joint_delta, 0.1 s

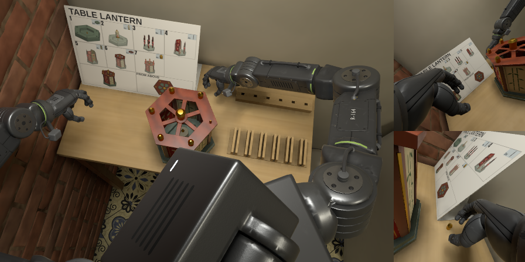R joints 59 47 -97 81 70 -20 25, 541 -189 88, -10 23 -97, 93 37 -1, 30, tips 13 18 105, 20 61 105, 6 61 105, -8 34 55, -18 33 50. L joints 75 64 -94 102 104 -30 -14, 516 198 260, -4 -27 -96, -74 66 -15, 30, tips 13 -17 105, 20 -60 106, 5 -60 105, -8 -34 56, -18 -33 50. Torso joints 878. Base. Camera 81 29 1063, 32 -11 -94, -34 -94 0

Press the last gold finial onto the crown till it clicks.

R458437539400432515602500t500500500i500500500r500500500l500500500 L500501500501500500500499t500500500i500500500m500499500r500500500l500500500 B500500500
